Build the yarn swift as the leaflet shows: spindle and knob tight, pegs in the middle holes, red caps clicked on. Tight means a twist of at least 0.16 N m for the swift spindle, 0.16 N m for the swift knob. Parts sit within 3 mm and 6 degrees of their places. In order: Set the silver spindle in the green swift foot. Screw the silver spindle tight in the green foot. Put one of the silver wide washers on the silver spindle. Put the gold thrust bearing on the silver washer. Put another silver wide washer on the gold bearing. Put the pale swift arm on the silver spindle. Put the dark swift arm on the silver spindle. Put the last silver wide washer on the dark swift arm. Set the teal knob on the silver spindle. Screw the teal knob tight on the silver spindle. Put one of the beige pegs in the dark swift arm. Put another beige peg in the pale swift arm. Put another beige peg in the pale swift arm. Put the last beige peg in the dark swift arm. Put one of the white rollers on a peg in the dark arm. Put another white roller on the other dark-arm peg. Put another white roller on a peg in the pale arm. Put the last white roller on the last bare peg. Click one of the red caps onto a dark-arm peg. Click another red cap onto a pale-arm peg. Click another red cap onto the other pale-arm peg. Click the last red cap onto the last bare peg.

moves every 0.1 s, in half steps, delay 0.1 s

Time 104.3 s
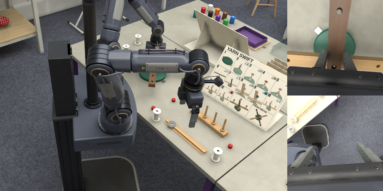C541 R556712470500600500519500402110e478661474 L536786650500600499400500508035e484669651

L496506500
L494514497
hold
hold
hold
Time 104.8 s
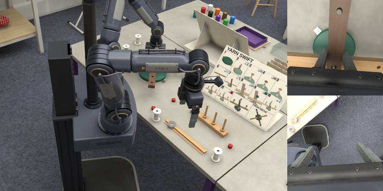C541 R556712470500600500519500402110e478661474 L535788650500600500400500508035e485669652

L496496500
L496490500
L496490500500500500500
hold
hold
L498504500
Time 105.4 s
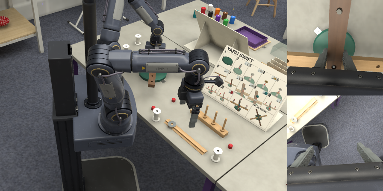C541 R556712470500600500519500402110e478661474 L535787650500600499400500508035e484669651

L500510500
hold
L498504500
hold
hold
L498494500
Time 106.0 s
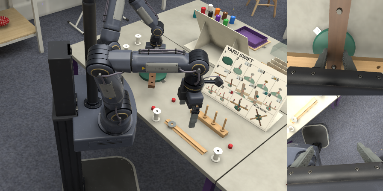C541 R556712470500600500519500402110e478661474 L535788650499600500400499508035e485669652

L498482500
L500474500
L500472500
L500482500
L500492500
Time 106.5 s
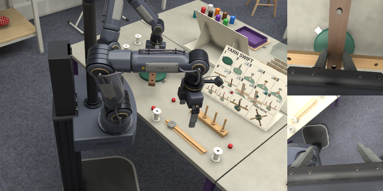C541 R556712470500600500519500402110e478661474 L536783650500600500400500508035e482667650

hold
hold
L496520500
L496538502
L496532502500498500500
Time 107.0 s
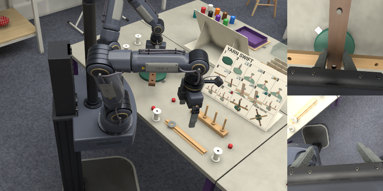C541 R556712470500600500519500402110e478661474 L535786650499600500400499508035e483668650

L498512502
hold
L498506502500500498500
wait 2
L498498500
L498492500
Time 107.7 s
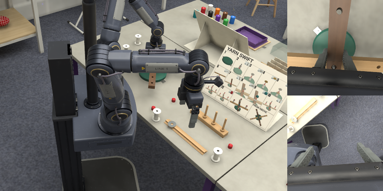C541 R556712469500600500519500402110e478661474 L535788650499600500400499507035e485669652

L498490500
hold
hold
hold
L500504500
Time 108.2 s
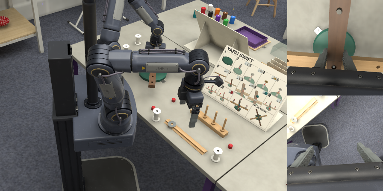C541 R556712470500600500519500402110e478661475 L535787650500600500400500507035e484669651

L500510498
L500510498
hold
hold
hold
L500498500
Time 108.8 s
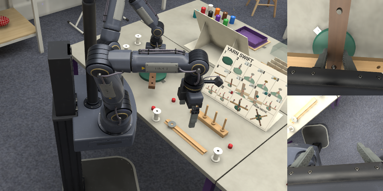C541 R556712470500600500519500402110e478661474 L535788650499600501400499507035e486669652

L500492500
L500490500
hold
hold
hold
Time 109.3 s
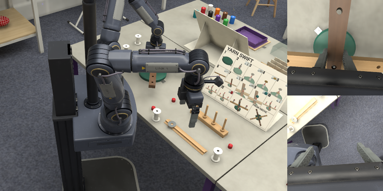C541 R556712470500600500519500402110e478661474 L536787650500600500400500507035e485669651

L498506500500502500500
L498512500
hold
hold
L498498500
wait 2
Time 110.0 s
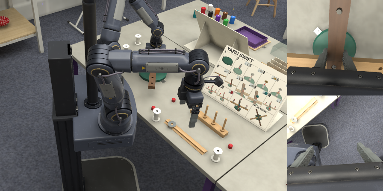C541 R556712470500600500519500402110e478661474 L536789650500600500400500508035e486670652

L498504500
L496510500500500500520
hold
hold
hold
hold
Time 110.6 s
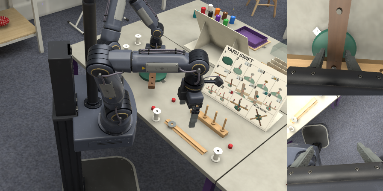C541 R556712470500600500519500402110e478661474 L535790650500600500400500508055e487670653

hold
hold
hold
L498474500
L500450496500498500504
L507434475500494498500
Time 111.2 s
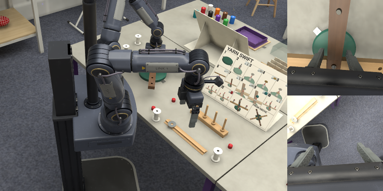C541 R556712470500600500519500402110e478661474 L535787650500600500400500508055e486670652

L513438445500490500500
L520458416500486500500
L526480394500486500497
L525500388500486500500
L520506393500486500500
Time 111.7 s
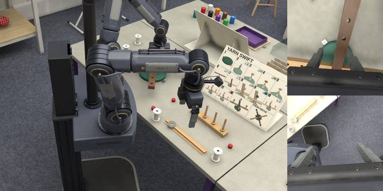C541 R556712470500600500519500402110e478661474 L541777629500600500400500497059e485665645

L520506393498484500500
L523504392498484500500
L525508390498486500500
L524510394500486500500
L524510394500484500500
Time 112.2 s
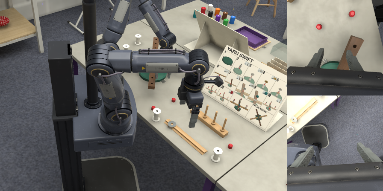C541 R556712470500600500519500402110e478661475 L546779604500600500401500485056e499668642

L526510396498484500500e577522457
L524510394498486500500e573522451
L522510394498486498500e568522440
L523512392500486498500e563522428
L524516396500486500500
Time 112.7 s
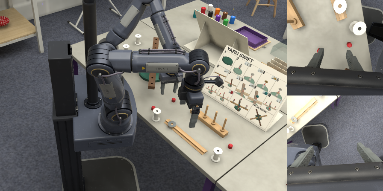C541 R556712469500600500519500402110e478661474 L554782574500600500404500471056e522674625

L524526398498486500500
L522540402498486500500
L514558419498486498500
L508570438500486498500
L501564466
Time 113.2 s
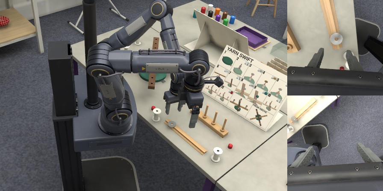C541 R556712469500600500519500402110e478661474 L559792553500600500408500460056e533681608

L499546488498496500500
L498524500
hold
L498500502
hold
hold
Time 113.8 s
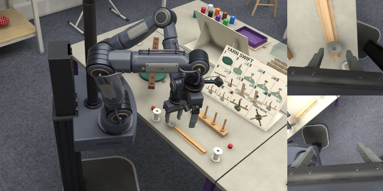C541 R556712469500600500519500402110e478661474 L559801550500600500410500457056e538687601

hold
L500520504
L501540506
L502544504
L500532502
L498516502
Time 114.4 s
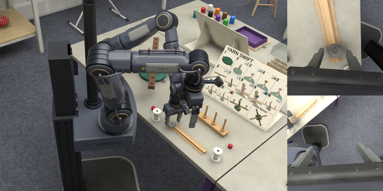C541 R556712469500600500519500402110e478661474 L560808550499600500410499457056e541691599

hold
hold
L498498500500500498493
hold
L498498502500500500500
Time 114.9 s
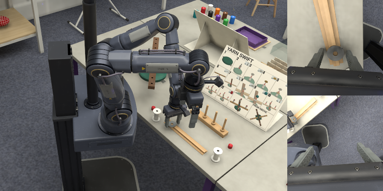C541 R556712469500600500519500402110e478661474 L560809550500600500410500457056e541691598

hold
L498500502500500500493
hold
L498500500500500500493
hold
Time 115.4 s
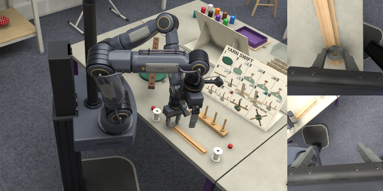C541 R556712469500600500519500402110e478661474 L560810550500600500410500457042e541692598

L498498502500500500493
hold
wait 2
L499480510500498500500
L500462522500496500500
L505454555500492500500
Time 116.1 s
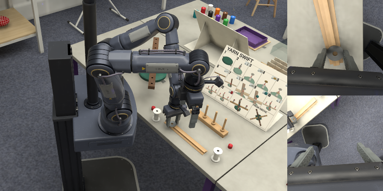C541 R556712469500600500519500402110e478661474 L560808551500600500410500457042e541691599

L506456587500488500500
L507462611500486500500
L505466617500486500500e463470593
L501468611500486500500
L499464610500484500500
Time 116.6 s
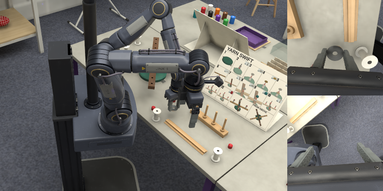C541 R556712469500600500519500402110e478661474 L561797575500600500415500447042e531681621

L495464608500486500500
L493466610502486500500
L489466613502486500500
L485464611500486500500
L479462612500486500500
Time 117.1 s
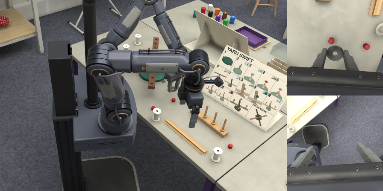C541 R556712469500600500519500402110e478661474 L560789603500600500422500437042e514674638

L471462610500486500500
L463466607500484500500
L455468606500484500500
L448468601502486500500
L444464599502486500500
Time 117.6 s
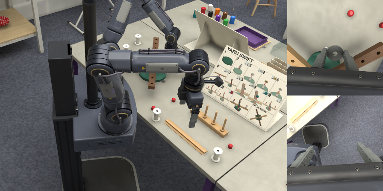C541 R556712470500600500519500402110e478661474 L552780631501600499431500427042e494667645

L442466601502486500500
L442474599500486502500
L447496593500486502500
L457518574500488500500
L473532546
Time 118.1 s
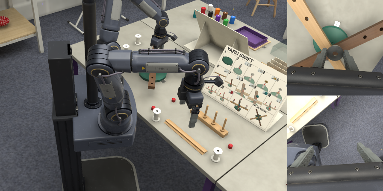C541 R556712470500600500519500402110e478661474 L538775655500600499441500419042e481664645

L490534517502496500500
L498524502
L500508498
hold
hold
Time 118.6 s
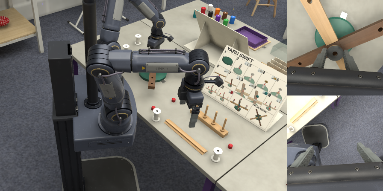C541 R556712470500600500519500402110e478661474 L536781659500600500443500418042e483666647

L500500498
L502504498
L502512498
L500516500
L498520500
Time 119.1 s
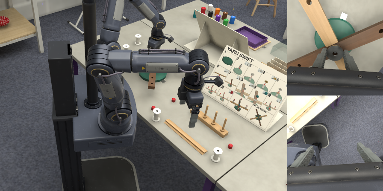C541 R556712470500600500519500402110e478661474 L537783659500600500443500418042e485667648

L496520500
hold
hold
L498500500
hold
L498500500500500500515
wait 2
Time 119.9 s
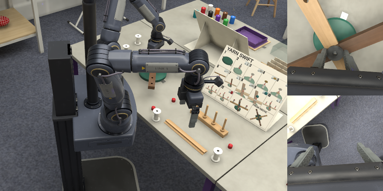C541 R556712470500600500519500402110e478661474 L536786659500600500443500418042e486668649

hold
hold
hold
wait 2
L494478503500496498500
L483458508500490498497
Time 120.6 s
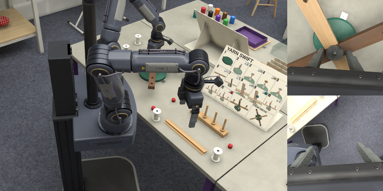C541 R556712470500600500519500402110e478661474 L536786659500600500443500418057e485667648

L456458520500478500500
L429474531500468500500
L414488540500462500500
L410494539500460500500
L412500542500460500500
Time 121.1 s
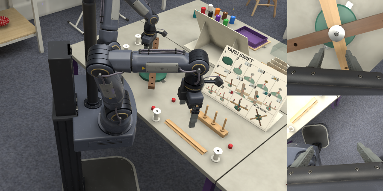C541 R556712470500600500519500402110e478661474 L522778666501600500465500406054e473662641

L416502540500462500500
L414502538500462500500
L410502535500462500500
L406500539500462502500
L403498543500460502500
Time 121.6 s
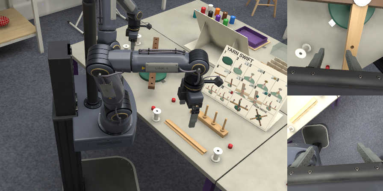C541 R556712470500600500519500402110e478661474 L502779675501600500495500400054e468660637

L408498541500462500500
L406500539500460500500
L410504539500460500500
L412508542500460502500
L416516542500462502500
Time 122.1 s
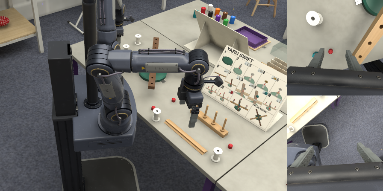C541 R556712470500600500519500402110e478661474 L476779686501600500533499406054e467661638

L418526540500462500500
L420542538502462500500
L428554533502462500500e500538566
L443568525500462502500
L460574516500464500500
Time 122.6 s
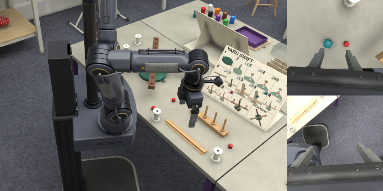C541 R556712470500600500519500402110e478661474 L456789696501600500563500422054e469669653

L483566506500476500500
L496548498502488500500
L502524496
hold
L500498500500500500500
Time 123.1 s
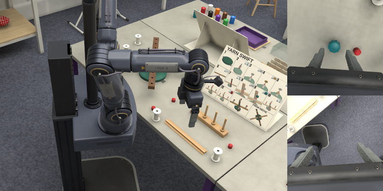C541 R556712470500600500519500402110e478661474 L453802697501600500574500433054e468675661

hold
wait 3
L500500498
L500500496
hold
hold
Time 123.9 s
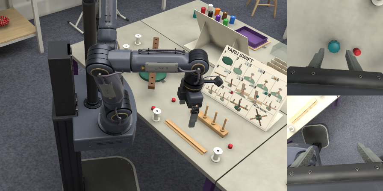C541 R556712470500600500519500402110e478661474 L453802697501600500574500433054e468676661

hold
L500508502500492500500
L497520506500486500500
L495532506500486500500
L496538502500488500500
L498534500500492500500
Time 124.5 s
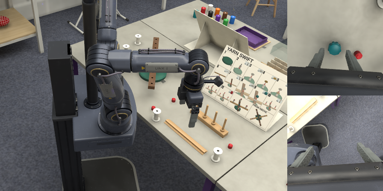C541 R556712470500600500519500402110e478661474 L452807698501600500579500439054e468680666

L500526500
L500514500
hold
hold
L500498498500500500460
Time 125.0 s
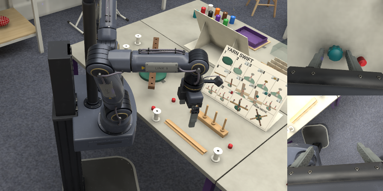C541 R556712470500600500519500402110e478661474 L452812698501600500581500441054e468682668

L500498498500500500460
L500498498500500500460
hold
L498500500500500500460
L498500500500500500490
L498500500500500500490
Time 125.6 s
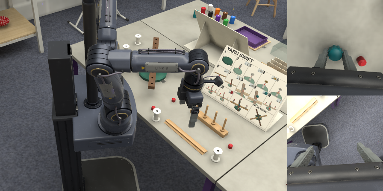C541 R556712470500600500519500402110e478661474 L452812698500600500581500441036e468682668

L500500498500500500490
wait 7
L500486500500496500500
L500472500500488500500
L504458500502476500500
L508454497500468500500
L515456491500462500500
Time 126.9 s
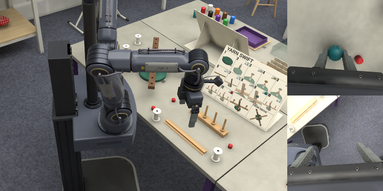C541 R556712470500600500519500402110e478661474 L452807698500600500586500448036e469679665

L521460488500460500500
L527462487500460500500
L532462485500460500500
L536466481500460500500
L538472480500460500500
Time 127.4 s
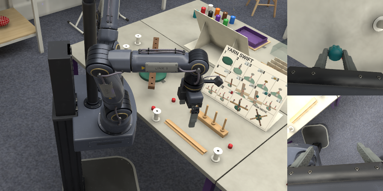C541 R556712470500600500519500402110e478661474 L459796695500600501599500484036e475670655

L540474480498460500500
L540476480498460500500
L540478480500460500500
L540480478500458500500
L540482478500460500500
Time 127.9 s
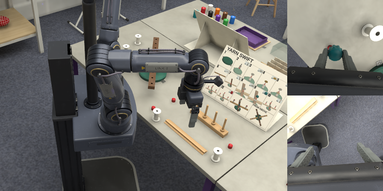C541 R556712470500600500519500402110e478661474 L469790690500600500599500516036e477666648

L540482478500460500500
L542484480500460498500
L544486480500458498500
L544488482500458500500
L542488480500458500500
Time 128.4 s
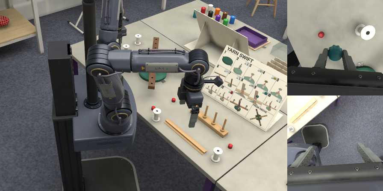C541 R556712470500600500519500402110e478661474 L481786684500600501585500553036e476662641

L542488480500460500500
L542488480500460498500
L542486480500460498500
L540486478500458500500
L540486478500460500500
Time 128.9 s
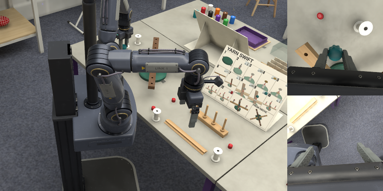C541 R556712470500600500519500402110e478661474 L492783679500600501561499579036e474660637

L544486478500460500500
L544486478498460500500
L544484480498458500500
L542486482500458498500
L542486482500458498500
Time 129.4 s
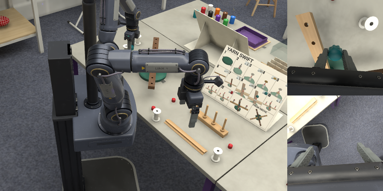C541 R556712470500600500519500402110e478661474 L503779674499600500529500596036e473660635

L542488480500460500500
L544486480500460500500
L544488478500460500500
L542488478500460500500
L542486478500460500500
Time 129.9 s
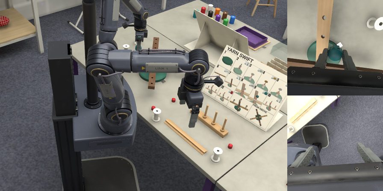C541 R556712470500600500519500402110e478661474 L513777670500600500497500600036e475659635

L540484480500460498500
L540486480500460498500
L538488480500460500500
L540492478500460500500e540496478
L538496478498462500500e565494452
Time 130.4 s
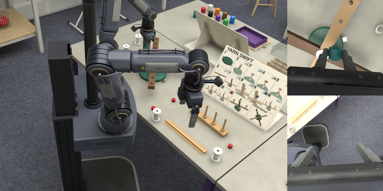C541 R556712470500600500519500402110e478661474 L525773664499600500459500591036e481659632

L538498480500464500500e583498432
L540502480500462500500e588506424
L536514483500462500500e587514434
L527526491500464498500e583520452
L514532497500476498500e563520472
